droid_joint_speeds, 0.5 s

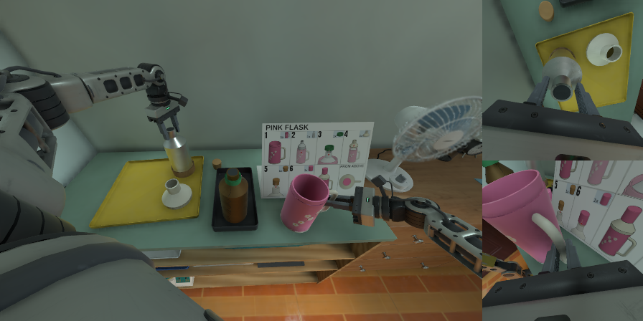R joints 55 35 -76 63 -44 52 -93, 521 -77 100, 7 88 -47, 100 -8 0, 14. L joints 95 69 -101 65 -85 85 91, 459 535 217, 0 0 -100, -100 -10 0, 50. Torso joints 490. Base. Head 28 43. Camera 113 39 569, 65 34 -68, 47 -88 0

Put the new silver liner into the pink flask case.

[0.00, 0.00, 0.00, 0.00, 0.00, 0.00, 0.00, 1.00, 0.09, 0.01, 0.04, 0.02, -0.02, 0.11, 0.02, 0.73, 0.000, 0.000, 0.000, 0.000, 0.00, 0.00]
